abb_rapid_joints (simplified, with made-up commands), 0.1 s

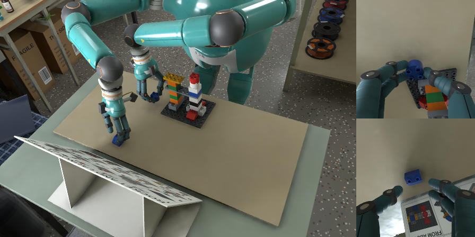R joints 111 60 -79 94 81 -79 -4, 607 -170 53, 26 -5 -97, 42 90 7, 45, tips 0 -32 146, 12 30 147, -12 31 147. L joints 134 14 -91 85 103 -85 74, 402 -125 52, 7 18 -98, -92 38 0, 24, tips 0 21 145, 12 -21 146, -12 -19 146. Torso joints 377. Base. Camera 1056 305 784, -59 -31 -75, -38 92 -8
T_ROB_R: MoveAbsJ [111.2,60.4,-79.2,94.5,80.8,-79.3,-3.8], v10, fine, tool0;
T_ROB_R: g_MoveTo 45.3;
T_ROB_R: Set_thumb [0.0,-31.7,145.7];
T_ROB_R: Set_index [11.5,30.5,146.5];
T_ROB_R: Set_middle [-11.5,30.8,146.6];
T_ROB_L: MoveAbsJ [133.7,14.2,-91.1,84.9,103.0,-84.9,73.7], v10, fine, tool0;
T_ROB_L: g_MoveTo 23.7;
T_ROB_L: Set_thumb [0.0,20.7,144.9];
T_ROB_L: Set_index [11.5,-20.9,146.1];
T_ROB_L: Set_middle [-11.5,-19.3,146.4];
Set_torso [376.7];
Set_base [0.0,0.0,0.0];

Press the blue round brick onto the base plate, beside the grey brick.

T_ROB_R: MoveAbsJ [111.0,60.4,-79.2,94.4,80.7,-79.2,-3.8], v10, fine, tool0;
T_ROB_R: g_MoveTo 45.5;
T_ROB_R: Set_thumb [0.0,-31.8,145.6];
T_ROB_R: Set_index [11.5,31.1,146.5];
T_ROB_R: Set_middle [-11.5,30.6,146.5];
T_ROB_L: MoveAbsJ [134.5,14.0,-90.2,86.8,102.2,-84.8,68.8], v80, fine, tool0;
T_ROB_L: g_MoveTo 9.1;
T_ROB_L: Set_thumb [0.0,11.2,141.4];
T_ROB_L: Set_index [11.5,-13.8,144.5];
T_ROB_L: Set_middle [-11.5,-12.0,144.0];
Set_base [0.2,0.0,0.0];
